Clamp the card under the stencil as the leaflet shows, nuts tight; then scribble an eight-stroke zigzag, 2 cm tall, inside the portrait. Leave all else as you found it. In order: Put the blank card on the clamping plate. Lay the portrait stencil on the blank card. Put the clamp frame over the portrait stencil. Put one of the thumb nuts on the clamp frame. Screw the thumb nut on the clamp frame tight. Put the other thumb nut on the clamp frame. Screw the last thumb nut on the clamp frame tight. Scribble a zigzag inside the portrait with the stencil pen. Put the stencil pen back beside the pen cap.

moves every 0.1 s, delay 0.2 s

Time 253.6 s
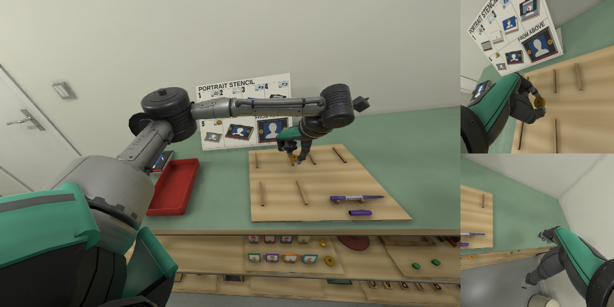C536 R607542276500600500564500577096t515488623i521606624m504606625r487607622l472604602e611540187 L533581347500600500539500408012t515473624i516437625m506455562r490458556l478458551e457528328 E541526

L442498516500493501500
L444499517500493501500e452503492
L445500517500493500500e452503488
L445500516499493500500e455506486
L444499516500493501500e456506483
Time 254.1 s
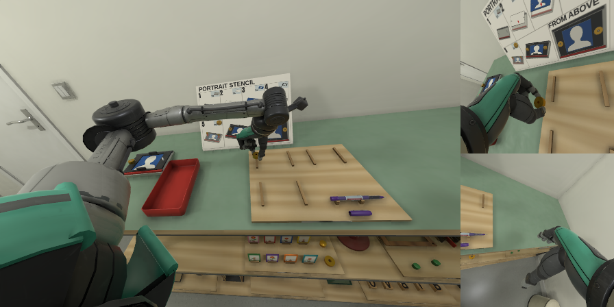C536 R607543276500600500564500577096t515488623i521606624m504606625r487607622l472604602e611540187 L504581355500600500550500413012t515473624i516437625m506455562r490458556l478458551e431531325 E541526

L444500516500493501500
L445497517500492500500
L446499515500492500500
L446498516500493501500
L446498518500493501500
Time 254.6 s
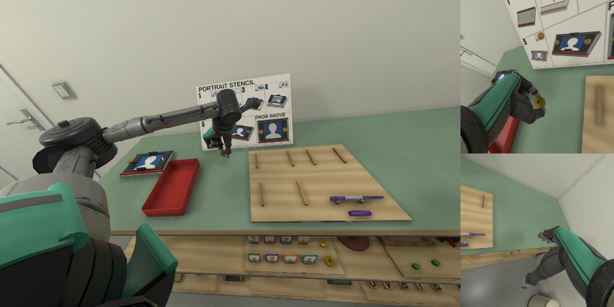C536 R607543276500600500564500577096t515488623i521606624m504606625r487607622l472604602e611540187 L476581363501600500561499421012t515473624i516437625m506455562r490458556l478458551e410535314 E541526

L445499518500493501500
L445501516500493500500
L446501516500493500500
L446500517501493500500t502488497r500499499
L446500518501493501500
